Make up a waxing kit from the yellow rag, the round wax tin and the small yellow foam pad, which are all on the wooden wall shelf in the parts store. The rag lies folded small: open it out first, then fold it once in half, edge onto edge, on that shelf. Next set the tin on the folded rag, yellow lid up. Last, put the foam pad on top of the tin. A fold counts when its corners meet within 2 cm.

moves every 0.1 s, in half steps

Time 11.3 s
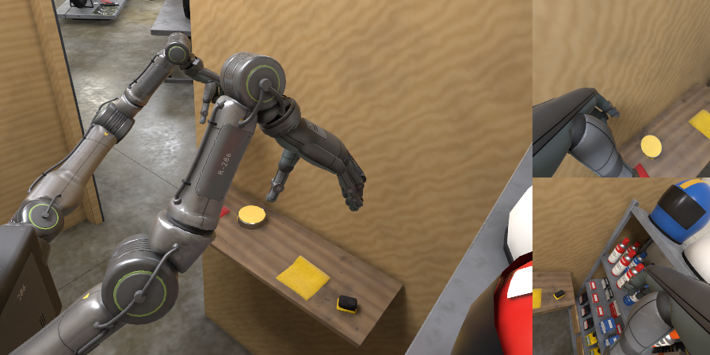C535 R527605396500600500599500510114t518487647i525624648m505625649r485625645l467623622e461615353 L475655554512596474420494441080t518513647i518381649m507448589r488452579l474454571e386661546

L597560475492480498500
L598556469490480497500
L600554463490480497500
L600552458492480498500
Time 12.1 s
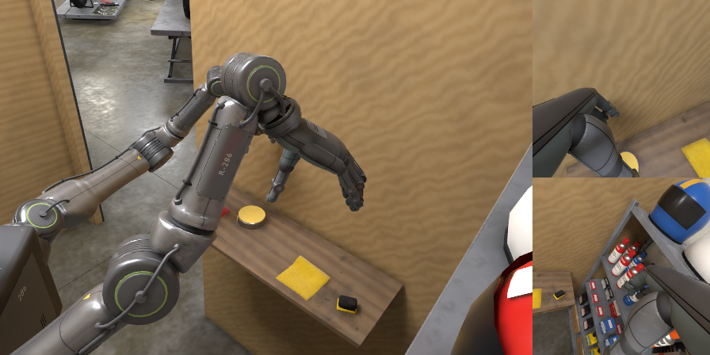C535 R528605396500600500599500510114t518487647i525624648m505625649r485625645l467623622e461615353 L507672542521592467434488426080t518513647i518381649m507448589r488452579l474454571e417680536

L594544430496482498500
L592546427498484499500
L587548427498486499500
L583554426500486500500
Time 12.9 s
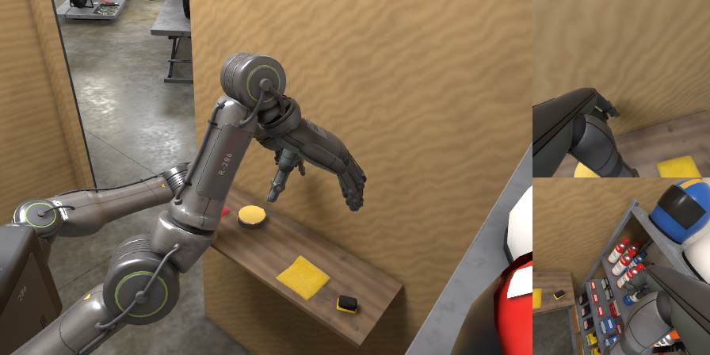C535 R527605396500600500599500510114t518487647i525624648m505625649r485625645l467623622e461615353 L533688522523593470445487417080t518513647i518381649m507448589r488452579l474454571e443695514

L559574428511498506500
L554578429511498508500
L549578431513500509500
L542578430513502509500
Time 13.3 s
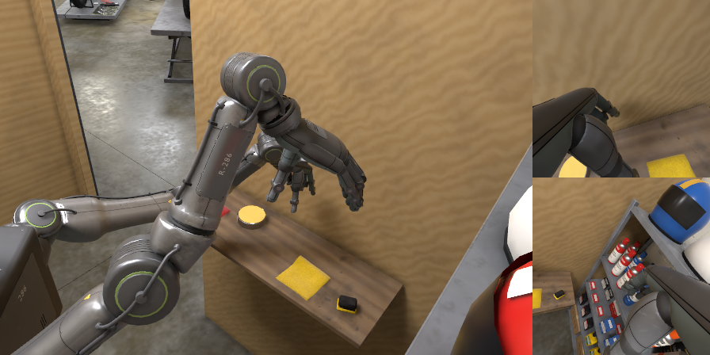C535 R527605396500600500599500510114t518487647i525624648m505625649r485625645l467623622e461615353 L543702510519595476446490416080t518513647i518381649m507448589r488452579l474454571e451703502

L537576431513502509500
L532574431513504509500
L530568432513504509500
L524564434513504509500
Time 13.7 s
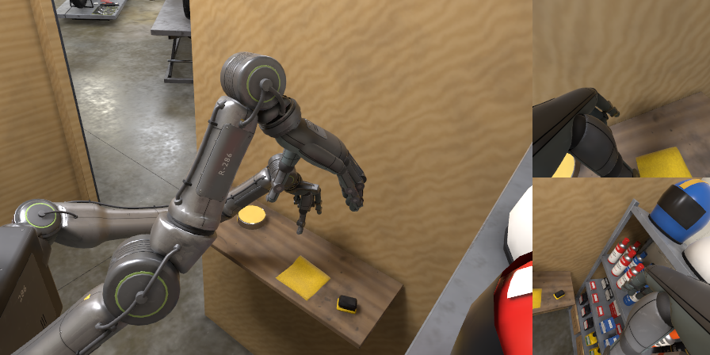C535 R527605396500600500599500510114t518487647i525624648m505625649r485625645l467623622e461615353 L549715500513598483445493417080t518513647i518381649m507448589r488452579l474454571e456710490

L522560434513504509500
L516558436513504509500
L514552437513504509500
L512548440511504508500
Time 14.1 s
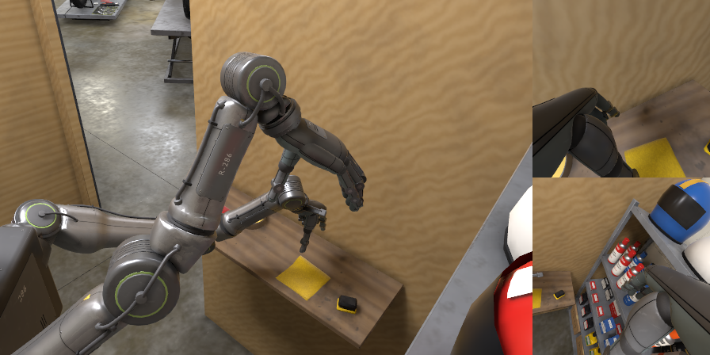C535 R527605396500600500599500510114t518487647i525624648m505625649r485625645l467623622e461615353 L552723492509599488444495417080t518513647i518381649m507448589r488452579l474454571e459716480

L510544444511504508500
L508540447510504507500
L506536451511504506500
L504530454509504505500
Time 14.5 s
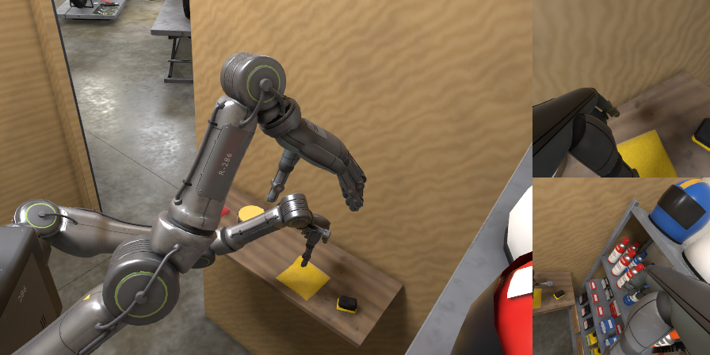C535 R527605396500600500599500510114t518487647i525624648m505625649r485625645l467623622e461615354 L553731483504600495442498419080t518513647i518381649m507448589r488452579l474454571e461719471

L501526460509504505500
L499522463507504504500
L499520468507504504500
L499516472
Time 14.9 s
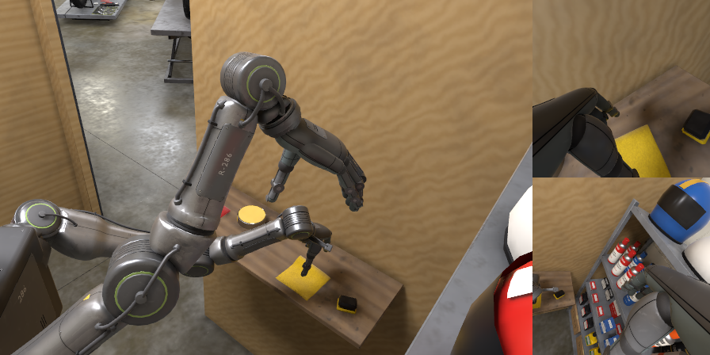C535 R527605396500600500599500510114t518487647i525624648m505625649r485625645l467623622e461615354 L554735478501600498440500420080t518513647i518381649m507448589r488452579l474454571e461722465

L498512478503502504500
L498508483
L498504487502502501500
hold
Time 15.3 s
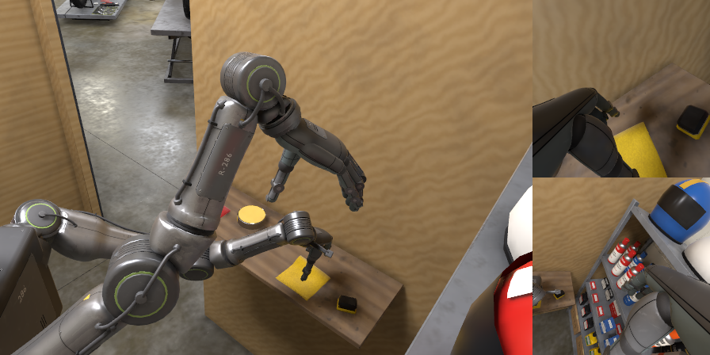C535 R527605396500600500599500510114t518487647i525624648m505625649r485625645l467623622e461615354 L554737476500600499440499420080t518513647i518381649m507448589r488452579l474454571e461723463

hold
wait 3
L496496495
L494494494
hold
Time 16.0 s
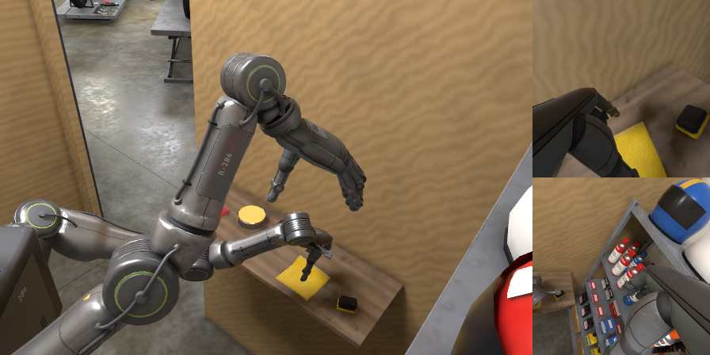C535 R527605396500600500599500510114t518487647i525624648m505625649r485625645l467623622e461615354 L554737476500600500439500421080t518513647i518381649m507448589r488452579l474454571e461723462

hold
hold
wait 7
Lt500497501i500499500
L497506496t500493501i500502500
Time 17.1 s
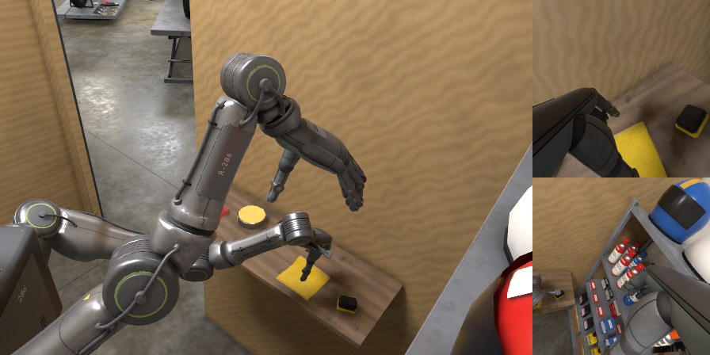C535 R527605396500600500599500510114t518487647i525624648m505625649r485625645l467623622e461615354 L553736475500600500439500421080t518512647i518381649m507448589r488452579l474454571e461723462

L497516496500502500500t500490501i500506500
L496528498502504501500t500490500i500509500
L496532498t500490500i500509500
L496532498500504500500t500490500i500509500
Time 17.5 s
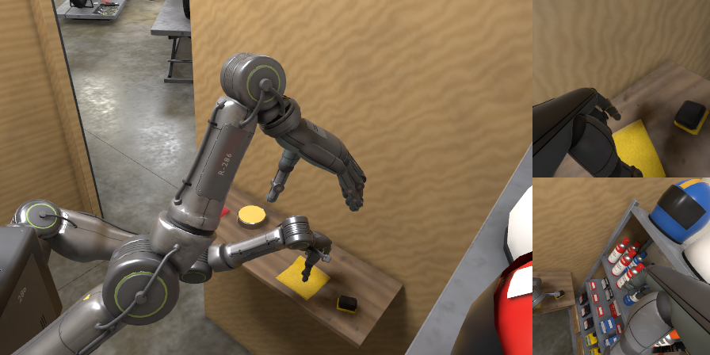C535 R527605396500600500599500510114t518487647i525624648m505625649r485625645l467623622e461615354 L553741476500600500438500422059t518498648i518392650m507448589r488452579l474454571e460725462

L497532496500504500500t500489500i500510500
L496532495500506500500t500489500i500510500
L497532496t500490500i500510500
L496530498500506500500t500498500i500502500r500500499l501499500
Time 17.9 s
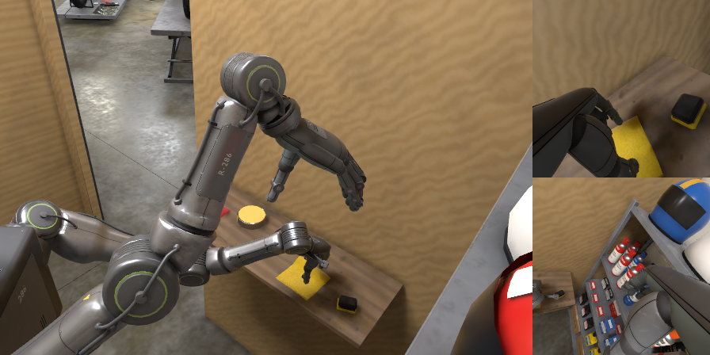C535 R527605396500600500599500510114t518487647i525624648m505625649r485625645l467623622e461615354 L553746475500600500436500423040t518485648i518405650m507448589r488452579l474454571e458729462

L496532498t501487499i501513499m500500497r500500497l501499498
L496532498500504500500t499500500i500502500m499500500r500500499l501500500
L496532498500504500500t499500500i499501500m500500501r500500501l500500501
L496532498t499503500i499496500
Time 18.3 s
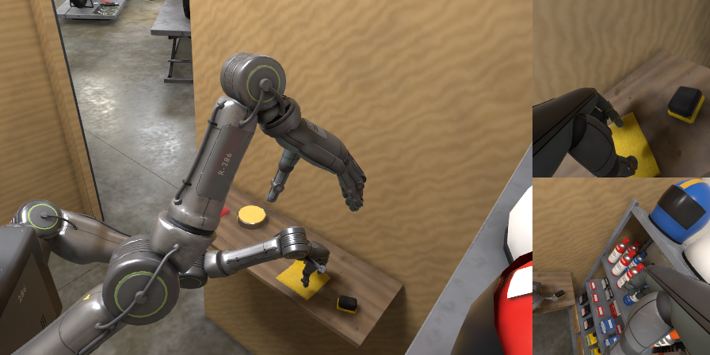C535 R527605396500600500599500510114t518487647i525624648m505625649r485625645l467623622e461615354 L553752476499600500434500425036t518482648i518408650m507448588r488452578l475454571e456731462

L497534496501504498500
L497536496
L496536498
L496526498
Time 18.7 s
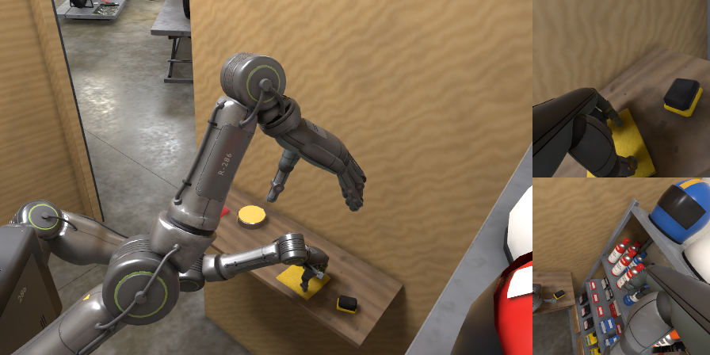C535 R527605396500600500599500510114t518487647i525624648m505625649r485625645l467623622e461615354 L553757476500600500433500426036t517482648i518408649m507448589r488452579l475453571e455735462

L496514498500500500500
hold
Lt501499500
hold
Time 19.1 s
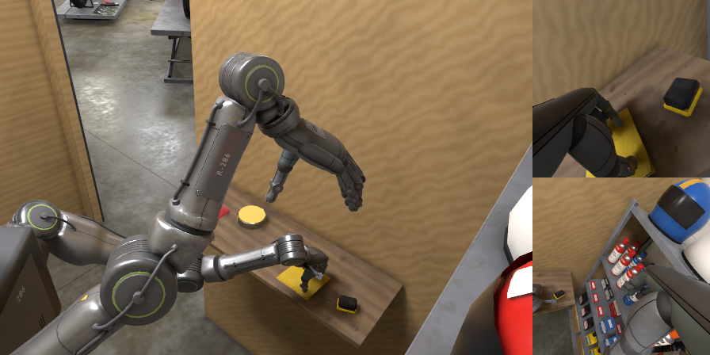C535 R527605395500600500599500510114t518487647i525624648m505625649r485625645l467623622e461615354 L553757475501600501433501426036t517482648i518407649m507448589r488452579l475453571e454735462

L496510498
Lt500498500i500501500
Lt500494500i500505500
L496508498t500491500i500508500
Lt500489500i500512500
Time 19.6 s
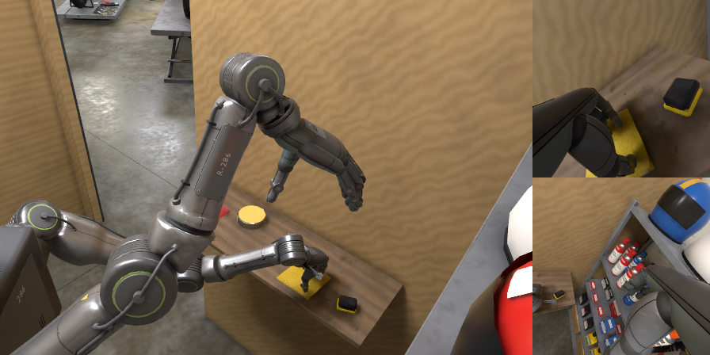C535 R527605396500600500599500510114t518487647i525624648m505625649r485625645l467623622e461615354 L553757475501600501433501426031t517478648i517411649m508448589r488452579l475453571e454735462

L496506498t500489500i500511500
Lt501492499i501507499m500500499r500500499l500500499
Lt502484496i503516496m500500496r500500496l500500497
Lt502477494i503521494l501500497
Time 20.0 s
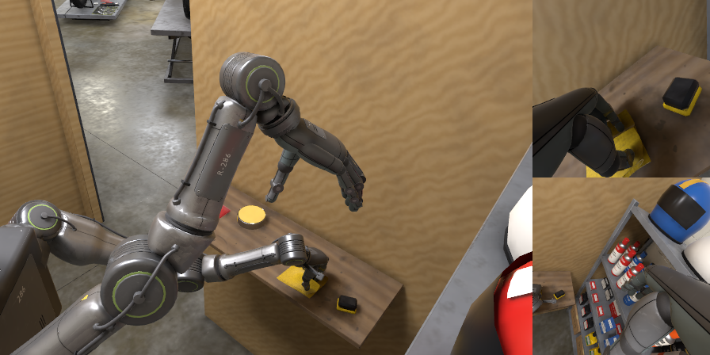C535 R527605396500600500599500510114t518487647i525624648m505625649r485625645l467623622e461615354 L553758475500600500433500426015t518469647i519422648m508448587r488452577l474453570e455735462

Lt502481495m500500496r500500496l501499497
Lt501488497i501510497m500500496r500500497l501499497
L496502498t501489497i501509498m500500496r500500497l501499497
Lt501489497i501509498m500500496r500500497l500499497
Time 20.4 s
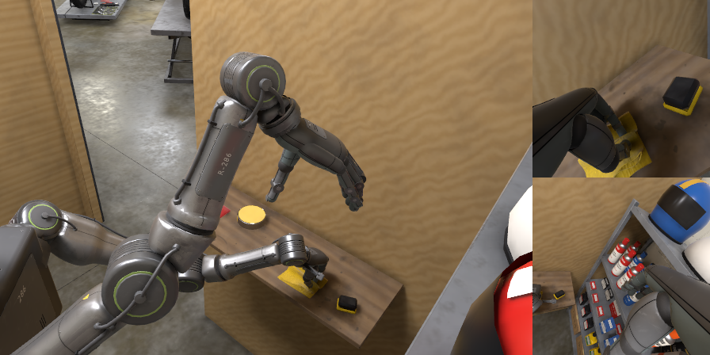C535 R527605396500600500599500510114t518487647i525624648m505625649r485625645l467623622e461615354 L553758476500600500433500426000t519456645i520435645m508448581r488452573l475452566e454735462

L496504498t501489497i502509497m500500496r500499497l500500497
L496504498t501488497i502510497m500500496r500499497l500500497
Li502511496r500499497l500499497
L496506498t501487496i502512496m500499498
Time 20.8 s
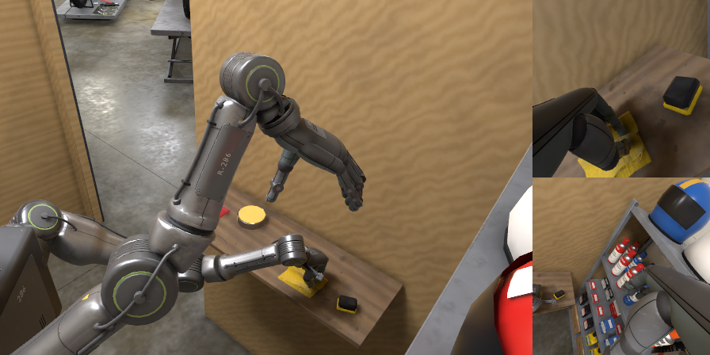C535 R527605396500600500599500510114t518487647i525624648m505625649r485625645l467623622e461615354 L553758476500600500433500426000t519455645i520435646m508448577r489451569l475452562e454735462

Li502513496m500499498r499499498
Lt501486496m500498498r499498499l500499499
Li502513495r499498499
Lt501484495i502514495
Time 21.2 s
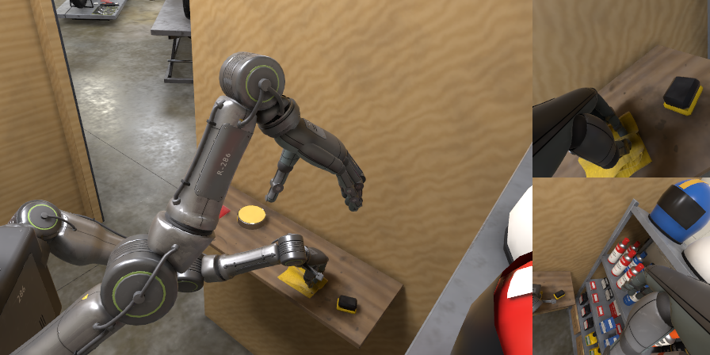C535 R527605396500600500599500510114t518487647i525624648m505625649r485625645l467623622e461615354 L553758476500600500433500426000t519455646i521435647m508446574r488450567l474450560e454735462

Lr500499499
Li502515494
Lt501483494i502516494
L498494499500500500500
L498474499
L496450498498500499500
L496416498496500495500t501482493i502516493
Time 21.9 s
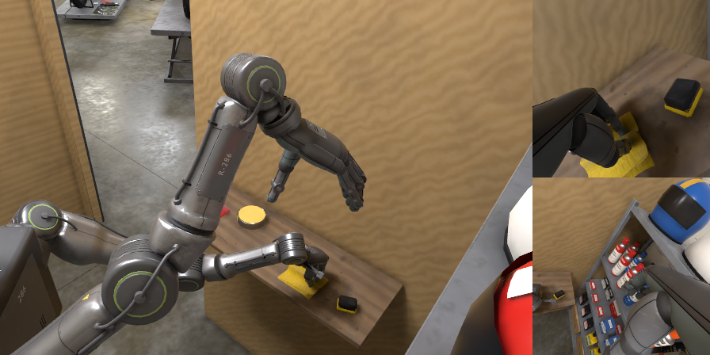C535 R528606396500600500599500510114t518487647i525624648m505625649r485625645l467623622e461615354 L554756476500600500433500426000t519455647i521436648m508446574r488449566l474450560e455734462

L495392497
L495378497494500494500
L496376498494500494500
L498374499494502494500
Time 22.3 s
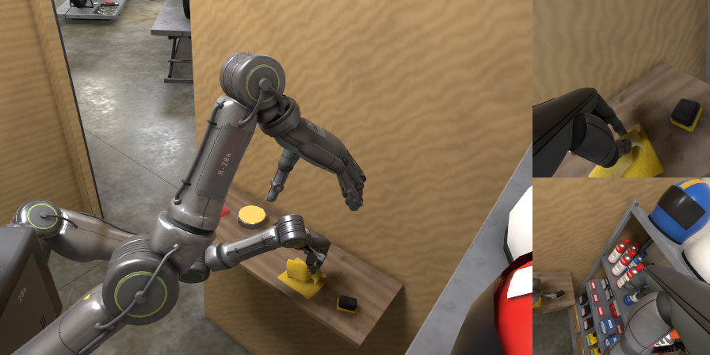C535 R527605396500600500599500510114t518487647i525624648m505625649r485625645l467623622e461615354 L553741476503600498433500426000t519455647i520436648m508446574r488449566l474450560e458727465

L498376499494502494500
L498372499494506494500
L498368499492512494500
L496360498492518494500
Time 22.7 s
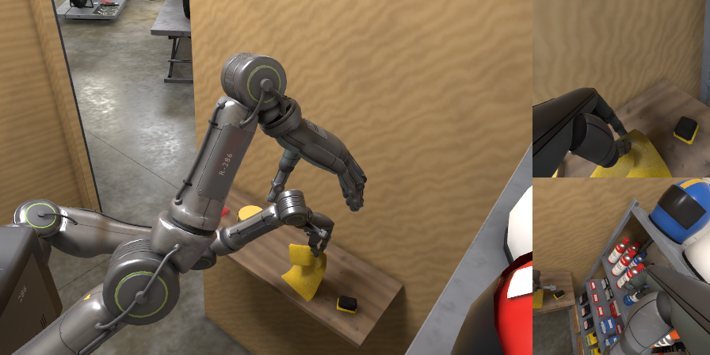C535 R528605396500600500599500510114t518487647i525624648m505625649r485625645l467623622e461615354 L554720476506600493431500427000t519455647i520436648m508446574r488449566l474450560e462716469

L495360504490522493500
L493374530492518494500
L492400562496510495500
L492440596500496500500
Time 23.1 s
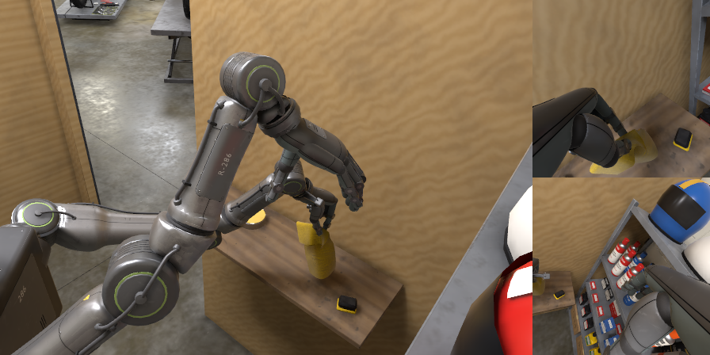C535 R527605396500600500599500510114t518487647i525624648m505625649r485625645l467623622e461615354 L553700479509599489424499435000t519455647i520436648m508446574r488449566l474450560e464703477

L492474621504484502500
L492498634506478506500
L490514633506476506500
L487536609506478506500
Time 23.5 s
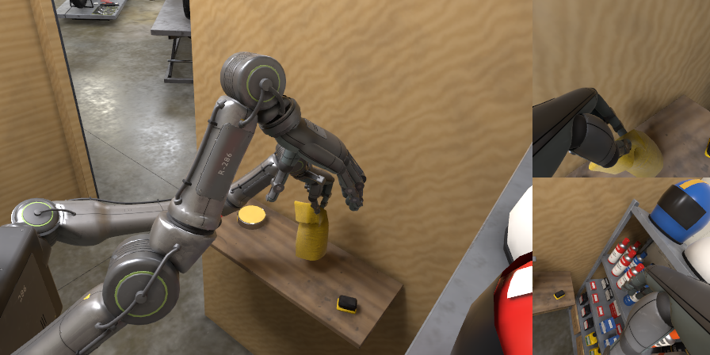C535 R527605396500600500599500510114t518487647i525624648m505625649r485625645l467623622e461615354 L553697499507599491431499428000t519455647i520436648m508446574r488449566l474450560e462696486

L481560574507482504500
L476584528
L468596492
L463600464
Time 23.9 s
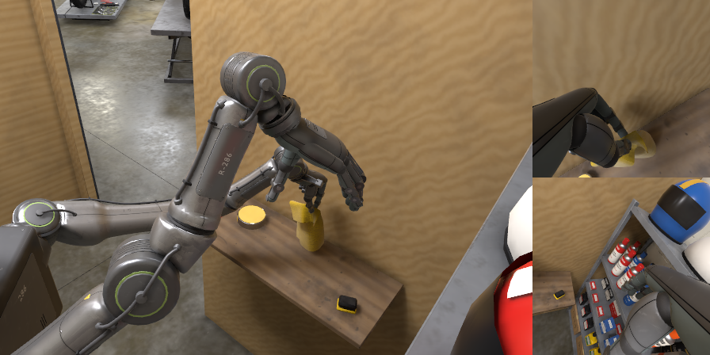C535 R527605396500600500599500510114t518487647i525624648m505625649r485625645l467623622e461615353 L550709508506600494436500423000t519455647i520436648m508446574r488449566l474450560e458704490

L457600449
L454598446
L452596445
L450594441496500498500
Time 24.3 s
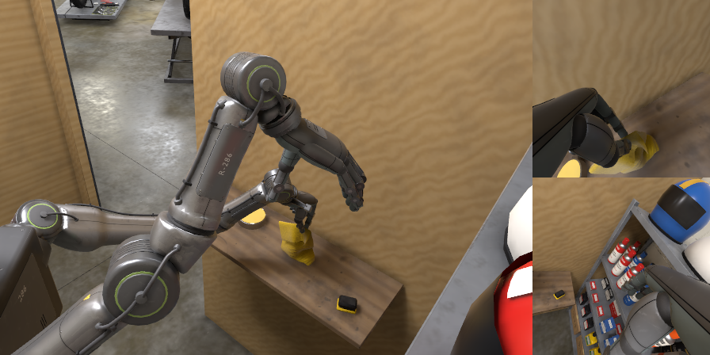C535 R527605396500600500599500510114t518487647i525624648m505625649r485625645l467623622e461615353 L543725501507600495437500423000t519455647i520436648m508446574r488449566l474450560e453721488

L447590438494500494500
L443584433491500491500
L438578430490500490500
L435574426489500487500
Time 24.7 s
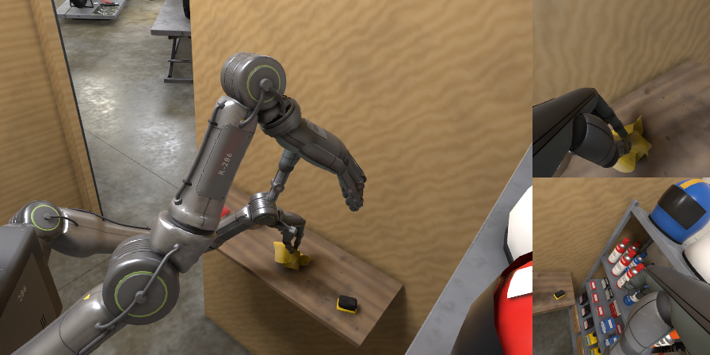C535 R527605396500600500599500510114t518487647i525624648m505625649r485625645l467623622e461615353 L537737492510599492437500423000t519455647i520436648m508446574r488449566l474450560e444737485

L435572426487500486500
L440566434489500487500
L449556443490500490500
L466536461492500494500
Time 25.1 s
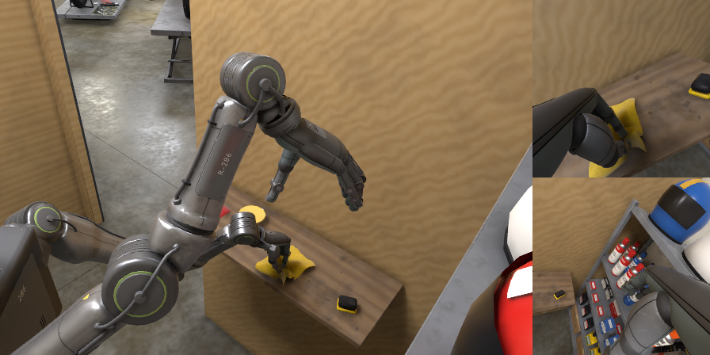C535 R527605396500600500599500510114t518487647i525624648m505625649r485625645l467623622e461615353 L526750480518597486437501422000t519455647i520436648m508446574r488449566l474450560e434752480

L481518476
hold
hold
hold
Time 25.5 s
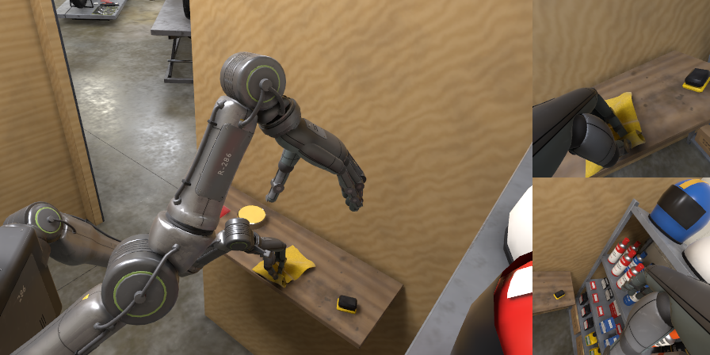C535 R527605396500600500599500510114t518487647i525624648m505625649r485625645l467623622e461615353 L524752478520597484437500422000t519455647i520436648m508446574r488449566l474450560e431755478

hold
Lt501482494
Lt500489496i501509496m500501503r500501502l501501502
Lt499503500i499496500m500504506r500501505l501502507
Lt499512501i498487501m499501509r500504508
Lt499514501i498486501m499500510r500502509l501502507
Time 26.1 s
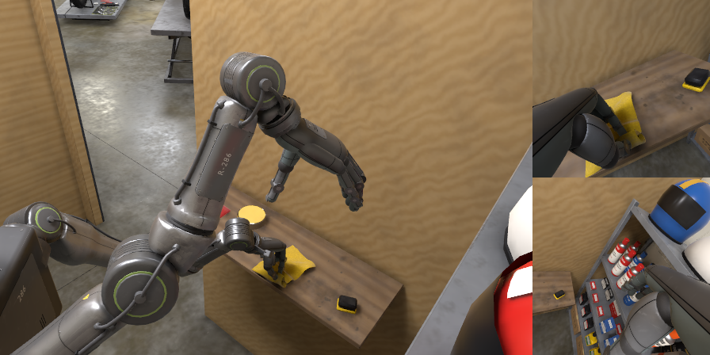C535 R527605396500600500599500510114t518487647i525624648m505625649r485625645l467623622e461615353 L524752478519597483437499422000t518458647i519431648m508449580r488451572l474452566e431755478

Lt500510501i499489501
Li499496501m500501504r500500503l500501503
Lm500500502r500500502
L496494498500502500500t500499500r500500501
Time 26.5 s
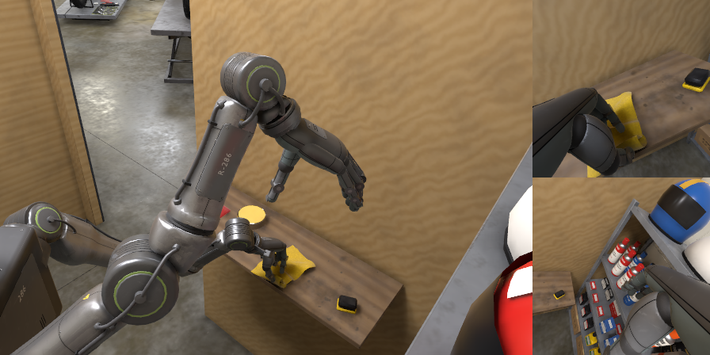C535 R527605396500600500599500510114t518487647i525624648m505625649r485625645l467623622e461615353 L524752478519597483437499422016t518468648i518421649m507449588r488452578l474454570e431755478

L498480499500512500500t500499500i500501500
L500464504502524501500t500501500i500499500
L510450528505542503500t500505500i500496500
L519446558511554506500t500508500i500492500
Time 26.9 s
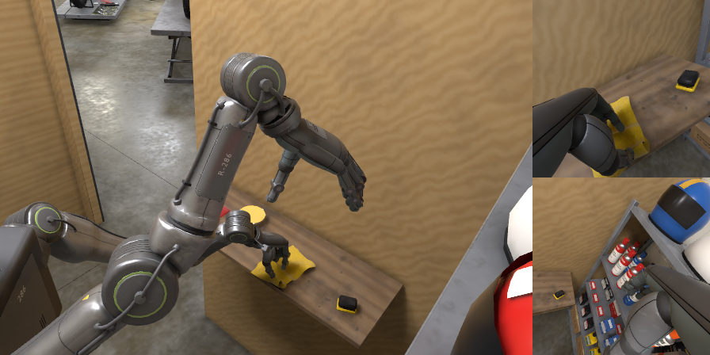C535 R527605396500600500599500510114t518487647i525624648m505625649r485625645l467623622e461615353 L525747480516597483427500432020t518471648i518418650m507448589r488452579l474454571e432752483

L531454590516560509500t500510500i500490500
L537464608519560510500t500511500i500489500
L535474603519550510500t500511500i500489500
L527480585516538509500t500511500i500489500
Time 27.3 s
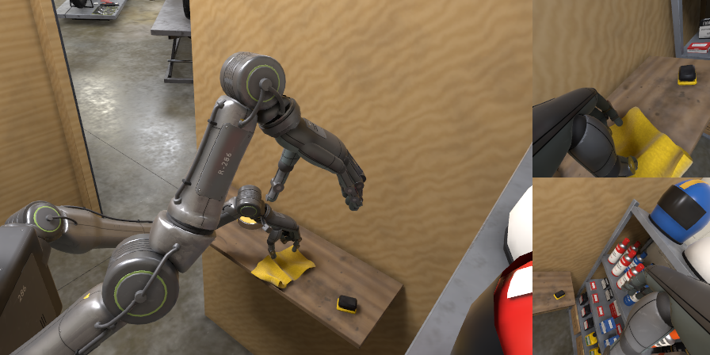C535 R527605396500600500599500510114t518487647i525624648m505625649r485625645l467623622e461615353 L530743496505599489409500458040t518484648i518404650m507448589r488452579l474454571e433739499

L515486551511524506500t500511500i500490500
Lt500511500i500490500
L501494507t500511500i500490500
Lt500511500i500489500
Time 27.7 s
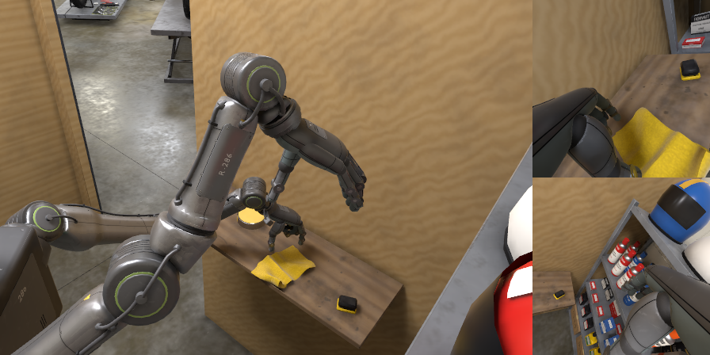C535 R527605396500600500599500510114t518487647i525624648m505625649r485625645l467623622e461615353 L532742501502600492406499465061t518498648i518390650m507448589r488452579l474454571e434734503

L498496499t500510500i500491500
hold
hold
hold
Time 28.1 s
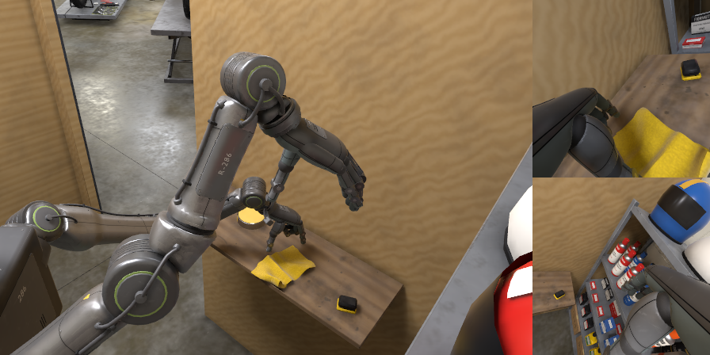C535 R527605396500600500599500510114t518487647i525624648m505625649r485625645l467623622e461615353 L532742501502600492406499465073t518506648i518383650m507448589r488452579l474454571e434734503

L495520493498500504500
L492542489496500507500
L491560488497500510500
L490562490497500510500
